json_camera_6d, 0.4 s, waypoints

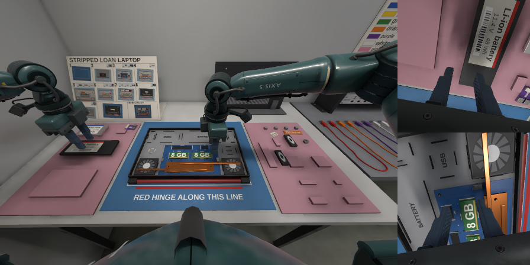R 50 46 466, 0 75 66, 7 66 -75, 39. L -381 28 443, 0 75 66, 0 -66 75, 33. Base. Head -2 41. Camera 403, 0 -75 -66
{"right": {"position": [0.050, 0.046, 0.466], "rotation": [0.997, -0.046, 0.056, 0.072, 0.661, -0.747], "gripper": 0.039}, "left": {"position": [-0.381, 0.028, 0.443], "rotation": [-1.000, 0.005, -0.001, -0.004, -0.659, 0.752], "gripper": 0.033}, "base": [0.000, 0.000, 0.000], "head": [-0.041, 0.719]}

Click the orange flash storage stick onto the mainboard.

{"right": {"position": [0.159, 0.017, 0.493], "rotation": [0.879, -0.314, 0.360, 0.477, 0.576, -0.663], "gripper": 0.054}, "left": {"position": [-0.381, 0.028, 0.443], "rotation": [-1.000, 0.004, -0.001, -0.004, -0.658, 0.753], "gripper": 0.032}, "base": [0.000, 0.000, 0.000], "head": [-0.040, 0.719]}
